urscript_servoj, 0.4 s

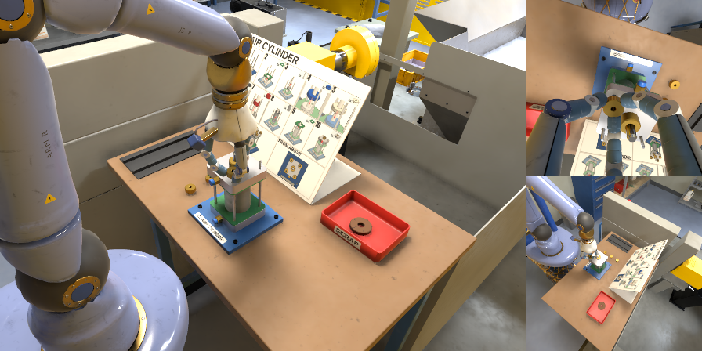R joints 2 -1 7 119 0 61 -64, 393 31 175, 0 0 -100, 36 93 0, 20, tips 0 -19 146, 15 8 145, -17 10 146. Torso joints 503. Base. Camera 1 -407 646, 57 52 -64, 69 -72 3
servoj([0.0318, -0.0098, 0.1221, 2.0843, 0.0015, 1.0643, -1.1149])
rq_move(218)
set_thumb([0.000, -0.019, 0.146])
set_index([0.015, 0.008, 0.145])
set_middle([-0.017, 0.010, 0.146])
set_torso([0.503])
set_base([0.000, 0.000, 0.0000])

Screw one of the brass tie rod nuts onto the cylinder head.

servoj([0.0328, -0.0063, 0.1209, 2.0950, 0.0011, 1.0500, -1.1167])
rq_move(245)
set_thumb([0.000, -0.007, 0.141])
set_index([0.001, 0.001, 0.138])
set_middle([-0.002, 0.000, 0.138])
